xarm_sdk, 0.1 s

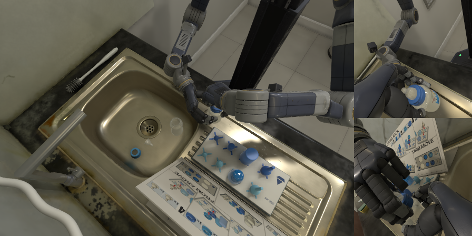R 443 81 211, -36 90 -26, 93 37 0, 48, tips 14 14 124, 21 77 126, 4 78 125, -12 78 122, -27 73 109. L 441 80 251, 0 0 -100, 42 91 0, 58, tips 15 -10 124, 23 -83 125, 6 -83 125, -10 -40 66, -21 -39 59. Base. Camera 748 197 835, -28 -30 -91, -66 75 -4
right.set_servo_cartesian([442.8, 80.5, 210.6, 179.3, -74.9, 112.4])
right.set_gripper_position(429)
right.move_thumb(14.4, 14.1, 124.4)
right.move_index(21.1, 77.4, 125.5)
right.move_middle(4.3, 77.6, 125.1)
right.move_ring(-12.2, 78.3, 121.8)
right.move_little(-27.5, 73.0, 109.2)
left.set_servo_cartesian([441.3, 80.1, 250.5, -179.9, 0.0, 155.0])
left.set_gripper_position(510)
left.move_thumb(15.3, -10.5, 124.4)
left.move_index(23.4, -82.9, 124.9)
left.move_middle(6.0, -83.3, 125.1)
left.move_ring(-10.0, -40.4, 65.7)
left.move_little(-21.4, -39.2, 59.5)
base.move(0.0, 0.0, 0.0)

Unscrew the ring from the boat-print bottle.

right.set_servo_cartesian([442.9, 80.5, 210.3, 179.3, -74.9, 112.4])
right.set_gripper_position(299)
right.move_thumb(16.3, 55.1, 111.4)
right.move_index(20.1, 55.5, 120.5)
right.move_middle(4.8, 63.8, 121.4)
right.move_ring(-12.4, 72.7, 120.7)
right.move_little(-27.4, 72.8, 109.2)
left.set_servo_cartesian([441.5, 80.4, 247.9, -179.9, 0.0, 155.1])
left.set_gripper_position(511)
left.move_thumb(15.4, -10.5, 124.4)
left.move_index(23.4, -83.1, 124.9)
left.move_middle(6.0, -83.4, 125.1)
left.move_ring(-10.1, -40.2, 65.1)
left.move_little(-21.1, -39.2, 59.5)
base.move(-0.1, -0.1, 0.0)
